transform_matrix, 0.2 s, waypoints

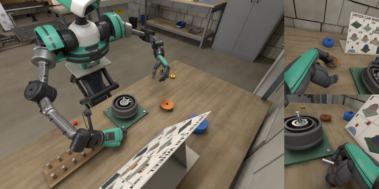R 582 -196 860, -40 29 -87, 57 82 1, 10, tips 17 29 107, 18 65 107, 6 43 74, -10 40 66, -22 39 60. L 525 157 992, 13 -73 -67, -98 -17 0, 28, tips 15 -25 124, 24 -68 125, 6 -68 125, -10 -41 66, -22 -40 60. Base. Camera 942 -367 1471, -53 51 -68, 69 72 0
right matrix: -0.714 0.573 -0.402 0.582 0.492 0.819 0.294 -0.196 0.498 0.012 -0.867 0.860; gripper: 0.010; thumb: 0.017 0.029 0.107; index: 0.018 0.065 0.107; middle: 0.006 0.043 0.074; ring: -0.010 0.040 0.066; little: -0.022 0.039 0.060
left matrix: 0.115 -0.985 0.131 0.525 -0.658 -0.174 -0.732 0.157 0.744 -0.002 -0.668 0.992; gripper: 0.028; thumb: 0.015 -0.025 0.124; index: 0.024 -0.068 0.125; middle: 0.006 -0.068 0.125; ring: -0.010 -0.041 0.066; little: -0.022 -0.040 0.060
base: 0.000 0.000 0.000

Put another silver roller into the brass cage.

right matrix: -0.714 0.567 -0.411 0.579 0.491 0.824 0.283 -0.194 0.499 0.001 -0.867 0.856; gripper: 0.006; thumb: 0.017 0.034 0.107; index: 0.018 0.061 0.108; middle: 0.006 0.044 0.075; little: -0.021 0.039 0.060
left matrix: 0.115 -0.985 0.131 0.525 -0.658 -0.174 -0.733 0.157 0.744 -0.002 -0.668 0.992; middle: 0.006 -0.067 0.125; ring: -0.010 -0.040 0.065
base: 0.000 0.000 0.001
